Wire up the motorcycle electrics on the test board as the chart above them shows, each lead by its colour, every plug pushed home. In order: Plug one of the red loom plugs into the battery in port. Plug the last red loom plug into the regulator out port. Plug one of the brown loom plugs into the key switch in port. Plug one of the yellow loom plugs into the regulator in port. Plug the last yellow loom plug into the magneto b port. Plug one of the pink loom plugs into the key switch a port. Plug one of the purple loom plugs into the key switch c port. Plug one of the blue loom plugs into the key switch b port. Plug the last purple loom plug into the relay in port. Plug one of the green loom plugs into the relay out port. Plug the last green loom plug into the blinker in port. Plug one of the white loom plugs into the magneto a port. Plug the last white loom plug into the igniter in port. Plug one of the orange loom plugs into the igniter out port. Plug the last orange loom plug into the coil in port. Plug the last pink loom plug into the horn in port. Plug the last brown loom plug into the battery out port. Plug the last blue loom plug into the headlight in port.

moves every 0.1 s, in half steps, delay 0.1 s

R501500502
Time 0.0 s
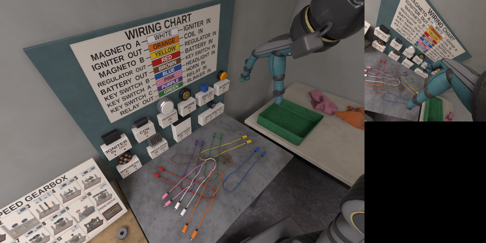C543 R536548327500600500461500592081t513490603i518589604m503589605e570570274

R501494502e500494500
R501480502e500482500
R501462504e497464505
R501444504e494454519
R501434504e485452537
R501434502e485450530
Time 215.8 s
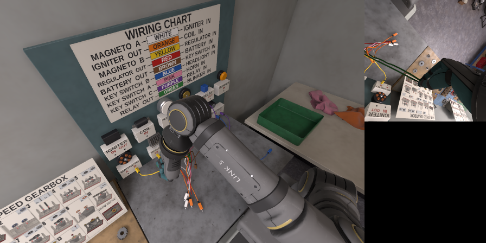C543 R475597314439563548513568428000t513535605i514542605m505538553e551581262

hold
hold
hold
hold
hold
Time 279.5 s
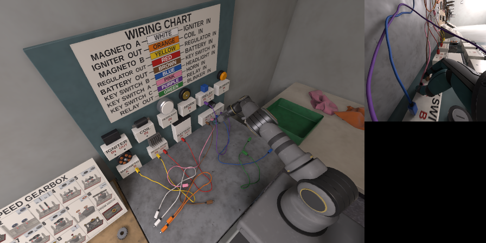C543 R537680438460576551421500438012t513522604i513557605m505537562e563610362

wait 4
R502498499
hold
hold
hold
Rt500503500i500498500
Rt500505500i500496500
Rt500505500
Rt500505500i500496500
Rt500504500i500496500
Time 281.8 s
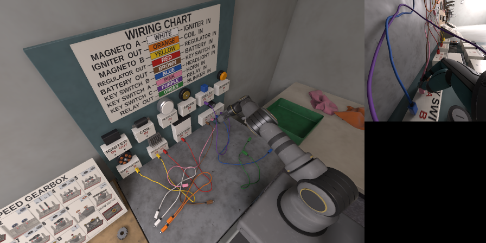C543 R537680438460576551421500438000t513533604i514545605m505537560e563610362

R496506514m500500497
R495506516t504529485i506473484
R492504515m500500497
R490502516
hold
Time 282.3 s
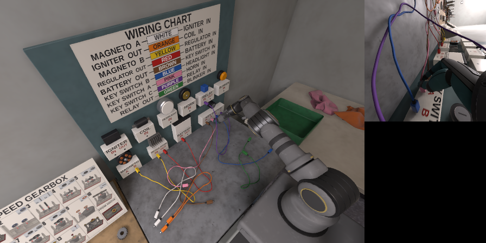C543 R537680439460577550422500438000t513533604i514545605m505537556e565612363

Rm500500498
hold
R491502511
Rm500501498
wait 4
R496502506
R498500501
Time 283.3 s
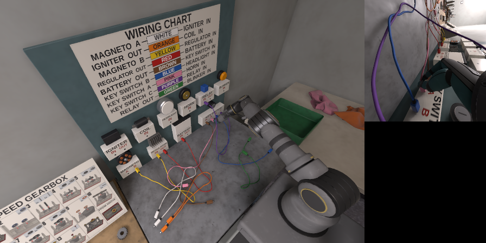C543 R537680439460577550422500438000t513533604i514545605m505538553e565613363

R498500501
hold
R496500506
R492498509
R489498512
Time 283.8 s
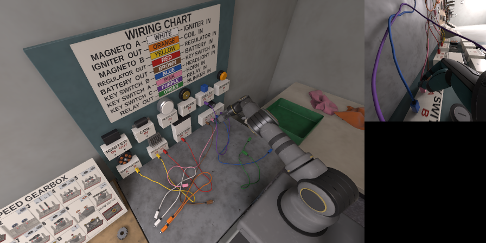C543 R537680439460577550421500438000t513533604i514545605m505538553e565611363

R488496515
hold
hold
hold
hold
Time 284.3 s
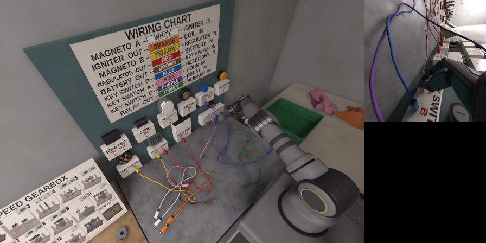C543 R537680439460577550422500438000t513533604i514545605m505538553e565612363

hold
R496502506t503526487i505476487m500500501
R503500501t501512494i502489494m500499504
R507494496t500495499i499505499m500499507
R513486487t500488500i499511500m500499507
R523472473t500487501i499512501
R534460457t500490501m500499503
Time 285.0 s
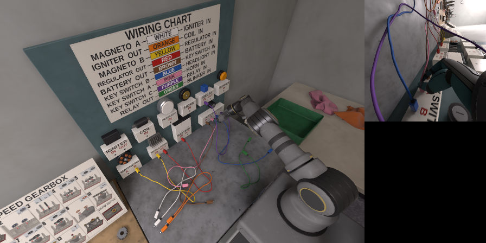C543 R538679439460576551421500438000t513530603i514549604m505537559e564610363

R547454438t500496500i500503500m500500502
R560454419498502501500
R572458400t500501500e477418455
R578466386497502499500
R584476377497502499500
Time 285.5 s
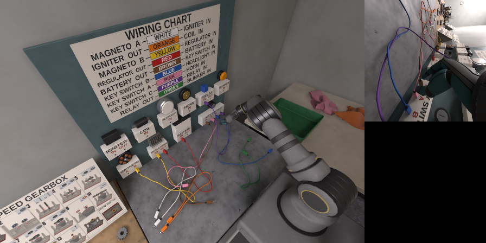C543 R547671426461576551421500439013t513521604i513557605m505537562e560595357

R584486373
R584500373498502501500
R583514376e506470481
R574538387500502500500e506494500
R563558405
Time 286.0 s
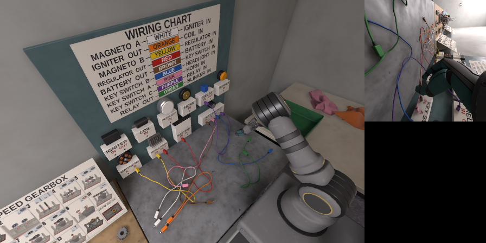C543 R564669401462576552419500441012t513522604i513557605m505537562e560583349

R544574435
R527578460497500499500
R513568481
R506552492
R501532497
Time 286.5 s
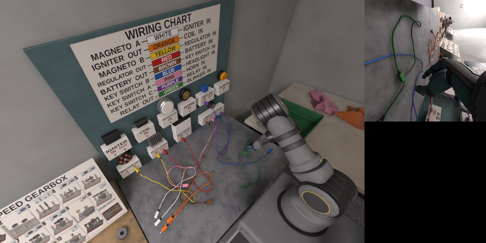C543 R573682388462576552419500441012t513522604i513557605m505537562e562589354

hold
hold
hold
hold
R499516503
R499534503500498500500
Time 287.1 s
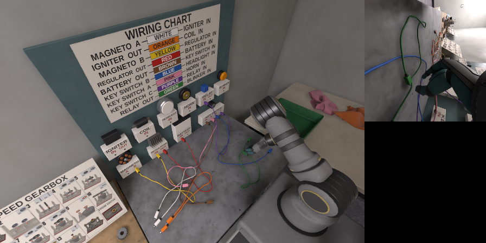C543 R573686388462577552419500441012t513522604i513557605m505537562e562592356

R499546503
R500546500
R500538500
R500530500
R500518500
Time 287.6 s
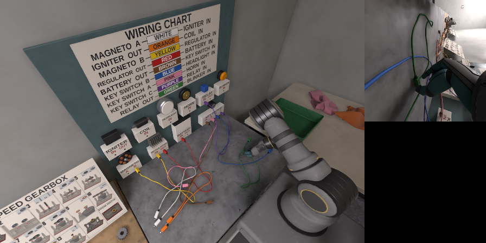C543 R573693388462577551420500440012t513522604i513557605m505537562e563597359

hold
R500502500
hold
Rt500503500i500498500
Rt500506499i500496499m500500498
Rt501508498i501493498m500500497
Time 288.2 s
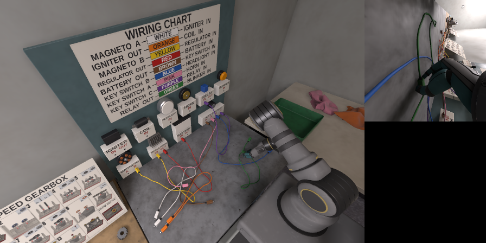C543 R573696388462577552420500440011t512523604i513557605m505537562e563599359

Rt501512497i501488497
Rt501512497i501489497m500500497
Rt501511497i501490497m500500497
R500492500t501512496i502488496
R500478500t501513496i502487496m500500497e493488492
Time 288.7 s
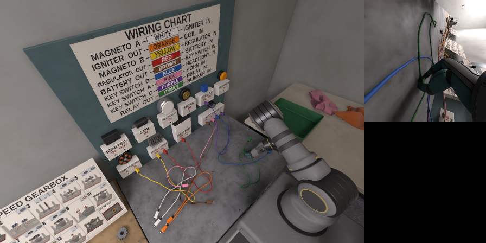C543 R573696388462577552420500440001t513530603i513551604m506537557e563599359

R499454503t501514495i502487495e488472483
R497428503t502515495i503486495m500500498
R491402511502498499500t502516494i503484494m500500498
R479380526
R464370544503498497500t502519492i502481492m500501498
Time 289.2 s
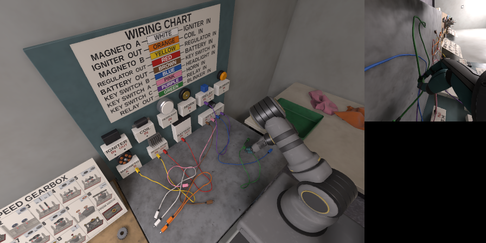C543 R572684389462577552420501440001t513530603i515550604m506537554e561592356

R449368561503498497500t503522490i503479490e482426434
R437374578503498495500t503524489i502476488e482442441
R428382589504498494500t505524488i501476487e485462454
R421392598504498494500t506525488e487478468
R414400604504498494500t507525488e491492484
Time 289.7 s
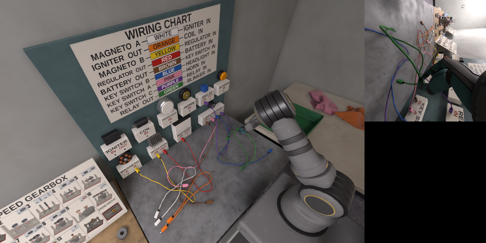C543 R561658403464577553421505439000t510531603i515549604m506538553e558578344

R411408607505500496500e492508501
R410416610505500496500
R412432605505500496500
R419452598
R431472584504500499500
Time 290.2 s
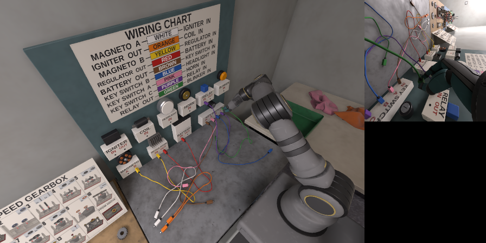C543 R544641424467577554422510439000t511531603i514549604m506538553e557580344

R446488566t508525488i504476488
R464498545503500501500
hold
hold
hold
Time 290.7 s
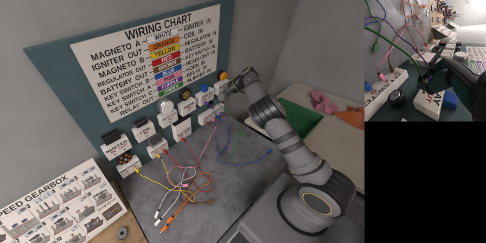C543 R535639435467577555422511438001t515530604i513549604m506538553e558587351

hold
hold
hold
Rt501525488
R499498503500498500500
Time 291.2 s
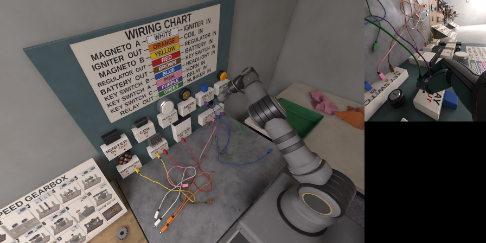C543 R535639435467576555422511439001t517530604i513549604m506538553e558587351

R496496506500492500500
R492494509497482499500
R494494508497476499500t500525488
R499496509497474499500
R499498509
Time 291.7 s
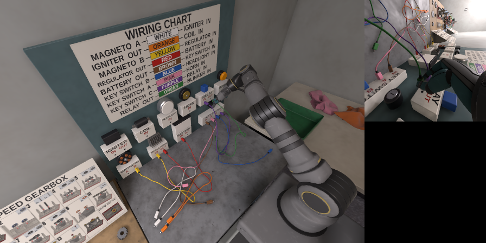C543 R534638437462577551428510432001t516530604i513550604m506538553e560590354

R496500512500490500500
R491498511
R489500512
R493498511t500525488i505475487
R494500508
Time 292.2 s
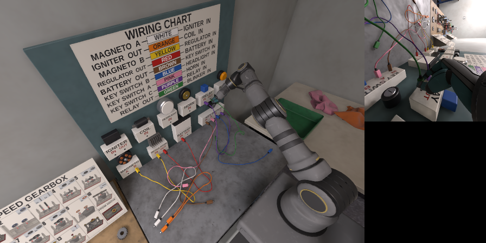C543 R533638439459577549432510427001t516531604i513550604m506538553e565595358

R496498506
hold
hold
Rt499525488
hold
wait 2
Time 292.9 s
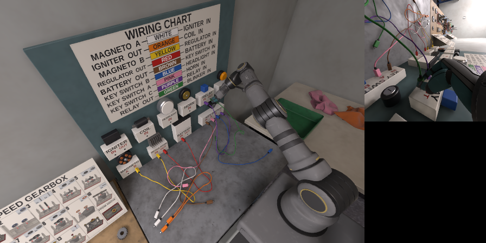C543 R532638439459577549432510427001t515531604i513550604m506538553e565597359

R496500508
R493500511
R492500515t498524488
R491500518
R489500518
R487502519
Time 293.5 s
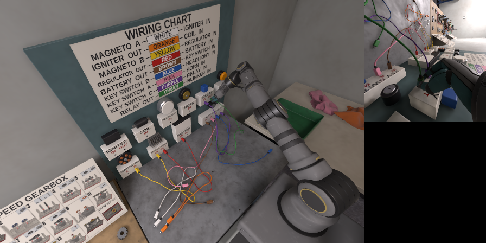C543 R532638440460578548432510427000t515531603i514550605m506538553e567599361

R487504517
R487504517t500523488
hold
hold
hold
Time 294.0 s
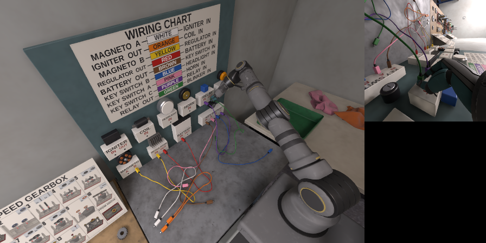C543 R531637442459578548433510427000t518533602i514551605m506538553e571603363

hold
hold
hold
hold
hold
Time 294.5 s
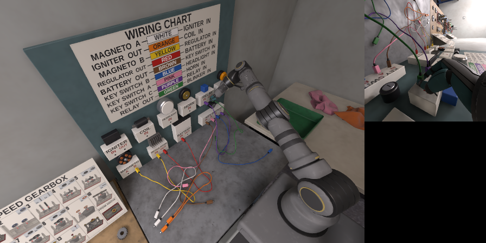C543 R531638442459578548433510427000t519533602i513552605m506538553e571603363

hold
R501502502t498513495i503483494
R505500496t499502499i500497499
R510496491t500499500i499500500
R516488484t500499500i499501500
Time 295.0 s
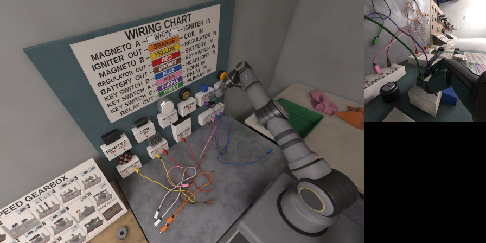C543 R531638442459577549432510427000t519532603i514553605m506538553e570601362

R523476475t500498500i500501500
R530468465497502499500t500498500i500502500
R540470449494508500500t500497500i500502499
R549480433488514502500t499496500m500499502
R559498417481524506500t497494501i500501500m500500505
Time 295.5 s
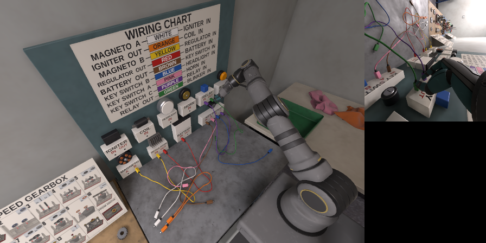C543 R536633436460578549431509429005t518529603i513556605m506538553e564592357

R566520407476532510500t496494501m500500505
R569544397469542514500t496495502m500500505e479438437
R570562393466550518500t497497501m500500505e486448444
R569576391463554521500m500500502
R569586395461556523500m500500502
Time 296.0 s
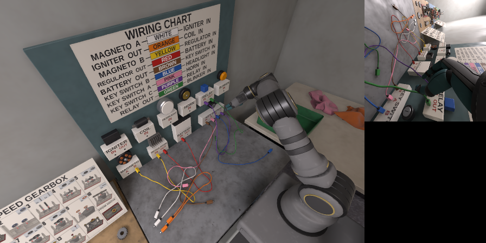C543 R549639416465582544414491449012t514522604i513557605m506537560e559577344

R567596402465554526500
R560604413470548525500
R544604435477538520500m499500501
R529596459485526513500e501542542
R513578483492514507500m500500501
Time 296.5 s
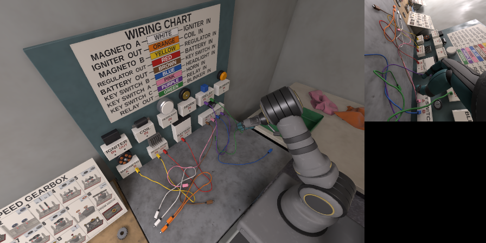C543 R561659398464585539407468484012t513522604i513557605m505537561e561575343

R503560497
R499536503
hold
hold
hold
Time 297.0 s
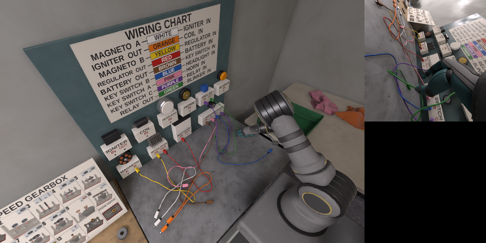C543 R562669397464585538407466488012t513522604i513557605m506537562e561582349

hold
R492516509t500502500i500498500
R487530517t500510497i501489497m500500499
R482542521498502501500t500502500i500497500m499500500
R482542521t500511497i501489497m500500499
R485536518t499496501i499504501m500500501
